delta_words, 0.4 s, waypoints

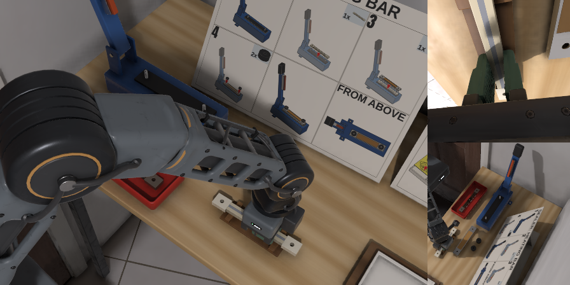R 106 789 388, 0 100 0, 57 0 82, 15. Camera 815, 2 81 58, 100 -2 0

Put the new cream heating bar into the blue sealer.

R left 16 up 37 away 27 tipaway 0 close 7
